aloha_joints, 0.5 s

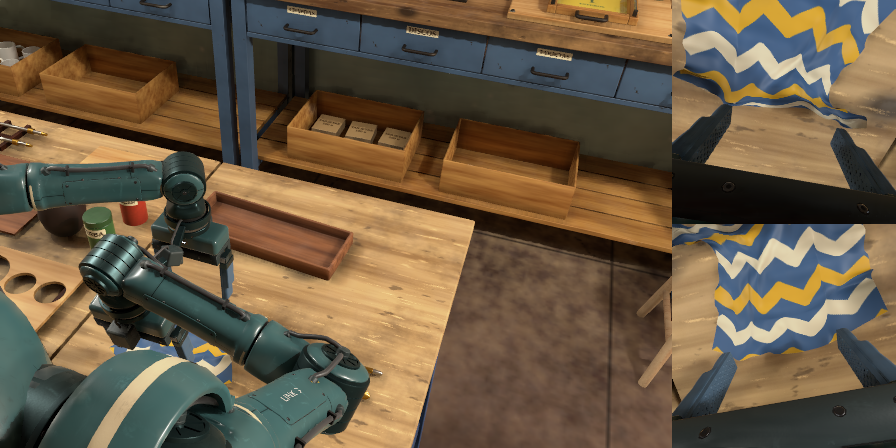R joints 54 11 -75 108 45 -104 84, 375 21 49, 21 0 -98, 1 -100 0, 101. L joints 74 12 -84 70 74 -87 -122, 521 30 49, 0 1 -100, -1 100 1, 100. Torso joints 387. Base. Camera -148 -415 816, 74 23 -63, 33 -94 4
[1.286, 0.203, -1.467, 1.220, 1.290, -1.524, -2.124, 0.91, 0.939, 0.195, -1.317, 1.879, 0.783, -1.820, 1.464, 0.92, 0.387, 0.000, 0.000, 0.000]

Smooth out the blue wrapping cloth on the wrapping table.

[1.313, 0.248, -1.448, 1.332, 1.313, -1.575, -2.067, 0.91, 1.045, 0.230, -1.336, 1.902, 0.895, -1.808, 1.496, 0.92, 0.387, 0.000, 0.000, 0.000]
